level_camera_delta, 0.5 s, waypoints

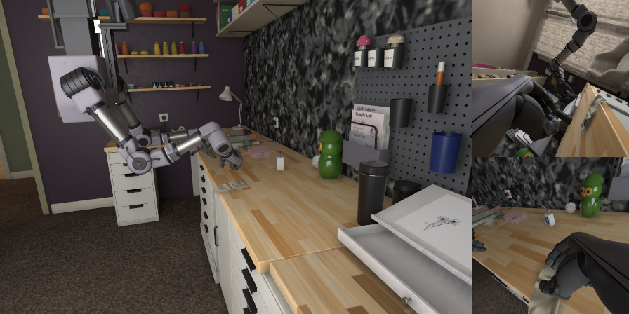R -53 371 1255, -36 74 56, 88 8 46, 30, tips 15 24 125, 22 69 125, 5 69 125, -11 40 66, -27 38 60. L -140 383 1502, 61 50 -62, 5 75 66, 19, tips 15 -30 124, 22 -63 126, 5 -64 125, -11 -40 66, -27 -38 59. Base. Camera 495, -1 26 97, 100 4 0

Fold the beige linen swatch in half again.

R501500498500500500501t500501500i500499500m500500500r500500500l500500500 L501500498500500500501t500499500i500500500m500500500r500500500l500500500 B508579425
